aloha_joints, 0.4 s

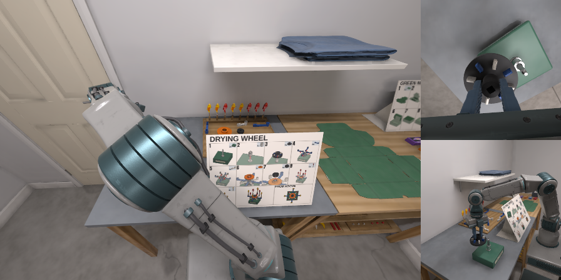R joints -78 31 -43 81 21 75 64, 413 420 185, 1 0 -100, -49 -87 -1, 27. Torso joints 460. Base. Camera 6 146 616, 72 -4 -69, -5 -100 0
[-1.361, 0.547, -0.743, 1.414, 0.366, 1.312, 1.112, 0.25, 0.460, 0.000, 0.000, 0.000]

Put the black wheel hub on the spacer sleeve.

[-1.417, 0.429, -0.765, 1.587, 0.308, 1.249, 1.109, 0.16, 0.460, 0.000, 0.000, 0.000]
